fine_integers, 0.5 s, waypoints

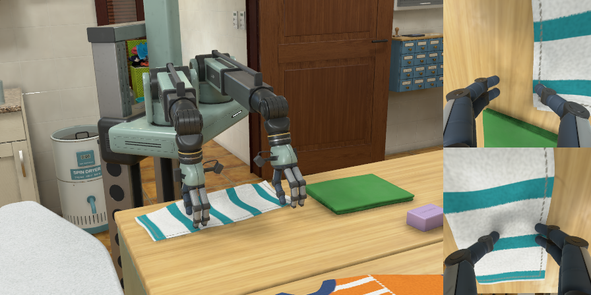R 313 -552 869, 0 0 -100, 74 -67 0, 59, tips 0 -38 145, 12 37 146, -12 38 147. L 521 -409 879, 22 -20 -95, -70 64 -30, 58, tips 0 38 145, 12 -37 147, -12 -37 147. Camera 853 -1560 1404, -39 87 -30, 92 40 -4
31255,-55232,86872,28735,12680,19,5887,0,-3837,14550,1151,3707,14647,-1152,3812,14666,52137,-40928,87936,-12012,27343,-4231,5795,0,3816,14536,1152,-3702,14667,-1151,-3678,14688

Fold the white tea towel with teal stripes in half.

31257,-55340,88249,28780,12697,4,5945,0,-3864,14551,1152,3661,14658,-1151,3787,14748,52079,-41083,89432,-12009,27332,-4252,5874,0,3875,14582,1151,-3739,14690,-1151,-3790,14652
